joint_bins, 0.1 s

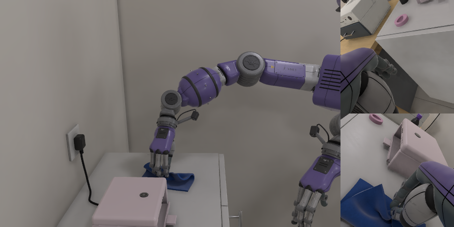R joints -32 133 26 48 -2 48 108, 658 -435 835, 5 4 -100, 85 53 7, 0, tips 15 46 121, 20 55 124, 4 58 124, -12 54 122. L joints 88 8 -47 108 18 -112 53, 548 -15 848, 0 0 -100, -100 0 0, 96, tips 15 12 123, 21 -106 124, 4 -106 125, -13 -107 122. Torso joints 277. Camera 1283 388 1354, -59 -75 -30, -78 63 -4

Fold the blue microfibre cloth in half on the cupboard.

126 131 129 124 129 130 129 1 128 128 128 128 128 128 128 128 128 128 128 128 128 128 128 128 128 128 128 255 128 128 128 128 128 128 128 128 128 128 128 128 128
